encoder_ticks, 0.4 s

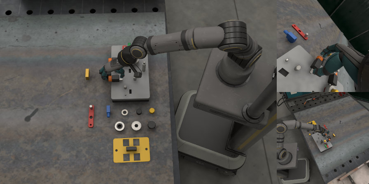R joints -64 28 -46 102 41 25 -26, 514 236 81, 0 0 -100, 92 39 0, 53, tips 12 7 104, 20 72 105, 5 72 105. Torso joints 505. Base. Camera 216 764 1215, 14 -40 -91, -93 -36 1
1315,2364,1526,3204,2510,2333,1750,53,12,7,104,20,72,105,5,72,105,505,0,0,2048

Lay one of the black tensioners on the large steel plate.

1329,2369,1545,3212,2524,2317,1735,53,12,7,104,20,72,105,5,73,105,505,0,0,2048
